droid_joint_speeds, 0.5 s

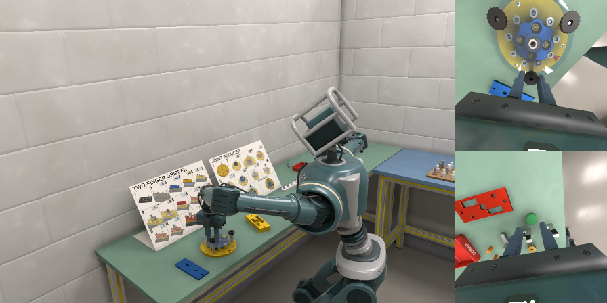R joints 76 106 -89 41 -79 84 45, 85 -815 78, -2 -1 -100, -93 36 1, 35. L joints 113 40 -123 103 104 -70 144, 461 198 76, 0 0 -100, -100 2 0, 26. Torso joints 318. Base. Camera -166 1295 861, 42 -85 -31, -91 -42 -6

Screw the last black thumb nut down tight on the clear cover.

[0.13, -0.07, -0.52, -0.05, 0.31, -0.26, -0.05, 0.68, -0.02, 0.00, -0.01, 0.00, -0.02, 0.02, 0.01, 1.00, 0.000, 0.000, 0.000, 0.000]
